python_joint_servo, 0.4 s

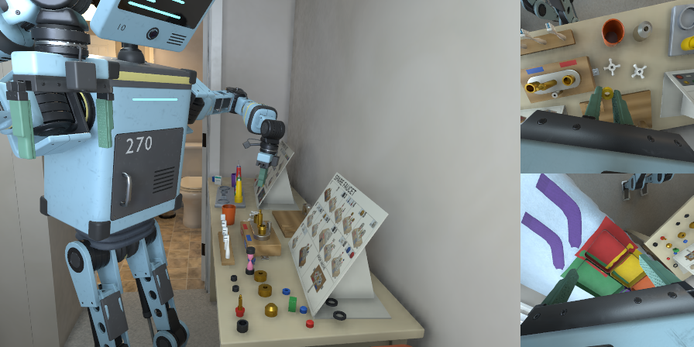R joints 122 77 -84 110 -74 115 -143, 337 -428 1232, 0 0 -100, 0 100 0, 110. L joints 63 98 -73 132 89 -80 46, 220 433 979, -16 -3 -99, -21 98 0, 20. Torso joints 514. Base. Camera 809 -761 1317, -44 87 -22, 89 45 4
right.servo_j([2.129, 1.347, -1.462, 1.921, -1.287, 2.012, -2.498])
right.gripper.move(0.110)
left.servo_j([1.102, 1.716, -1.272, 2.298, 1.546, -1.397, 0.798])
left.gripper.move(0.020)
torso.move(0.514)
base.move(0.000, 0.000, 0.000)

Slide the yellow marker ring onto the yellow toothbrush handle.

right.servo_j([2.124, 1.345, -1.466, 1.920, -1.289, 2.010, -2.499])
left.servo_j([1.101, 1.995, -1.419, 2.235, 1.631, -1.258, 0.592])
left.gripper.move(0.001)
torso.move(0.515)
